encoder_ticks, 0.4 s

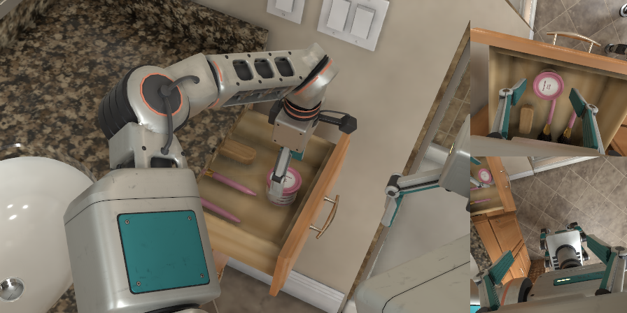R joints 162 -3 -85 76 -88 127 -139, 411 83 441, 0 0 -100, 0 -100 0, 144. L joints -41 141 47 81 -88 82 96, 702 364 80, 0 0 -100, -100 0 0, 92. Torso joints 130. Camera -98 174 1097, 59 22 -77, 44 -90 8
3891,2016,1084,2916,1050,3493,472,144,1579,3655,2588,2967,1041,2979,3145,92,130

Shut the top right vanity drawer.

3891,2016,1084,2916,1050,3493,471,144,1623,3692,2644,2972,1026,3075,3159,92,130
